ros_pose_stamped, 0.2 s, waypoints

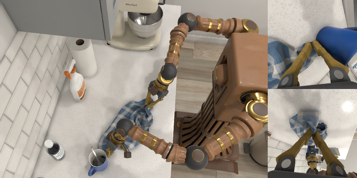R 483 181 80, 32 35 -88, -73 68 0, 3. L 641 431 18, 34 31 -89, 44 78 44, 3. Camera 487 723 1118, 7 -51 -86, -99 -14 0
right_pose: {position: {x: 0.4831, y: 0.1808, z: 0.0799}, orientation: {x: -0.387, y: 0.889, z: 0.097, w: 0.223}}
right_gripper: {position: 0.0031}
left_pose: {position: {x: 0.6410, y: 0.4307, z: 0.0180}, orientation: {x: 0.262, y: 0.936, z: 0.198, w: 0.124}}
left_gripper: {position: 0.0031}

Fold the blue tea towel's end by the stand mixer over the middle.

right_pose: {position: {x: 0.4841, y: 0.1811, z: 0.0787}, orientation: {x: -0.390, y: 0.887, z: 0.096, w: 0.227}}
right_gripper: {position: 0.0059}
left_pose: {position: {x: 0.6429, y: 0.4327, z: 0.0040}, orientation: {x: 0.262, y: 0.936, z: 0.198, w: 0.124}}
left_gripper: {position: 0.0156}
